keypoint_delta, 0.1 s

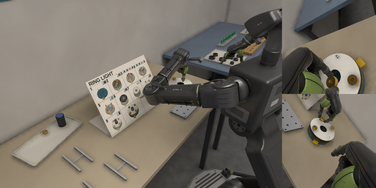R 534 574 1184, -1 100 -1, -98 -1 20, 72, tips 15 -12 123, 15 105 124, 7 44 75, -10 40 67, -21 39 59. L 251 663 1170, 0 100 -1, -26 -1 -97, 10, tips 15 -28 124, 15 -62 126, 7 -44 65, -10 -42 58, -22 -41 53. Base. Camera 1614, -1 55 83, 100 2 0

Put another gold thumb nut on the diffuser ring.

R500500500505500499496500501t501500500i500500501m500500500r500500500l500500500 L522501537503500512497499492t500491498i501508498m500500500r500501501l500500500 B500500500
